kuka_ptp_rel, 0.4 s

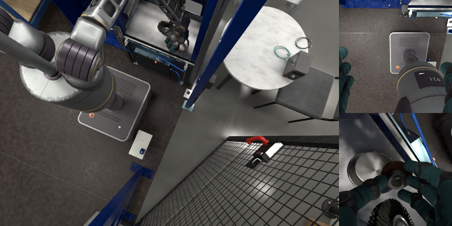R joints -4 95 -56 86 -83 -42 -50, 609 -381 104, 6 12 -99, -80 60 2, 39, tips 0 -32 232, 37 30 235, 0 35 236, -37 17 231. L joints -76 -8 -60 143 -34 52 130, 355 188 706, 0 0 -100, 0 -100 0, 202, tips 0 120 232, 37 -117 235, 0 -117 235, -37 -117 235. Torso joints 279. Camera -97 -615 1538, 12 4 -99, 39 -92 1

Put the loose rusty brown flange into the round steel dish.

R: PTP_REL {A1 -0.04, A2 2.70, A3 -3.66, A4 -6.32, A5 -7.16, A6 -3.15, A7 -6.11}
R: GRIP(21.0)
R: SET_index({index_x 0.0, index_y -1.0, index_z 0.1})
R: SET_middle({middle_x 0.0, middle_y -1.4, middle_z -0.5})
R: SET_ring({ring_x 0.0, ring_y -1.0, ring_z 0.0})
L: PTP_REL {A1 0.01, A2 0.22, A3 -0.16, A4 0.15, A5 0.01, A6 -0.36, A7 -0.04}
SET_torso({t1 1.7})
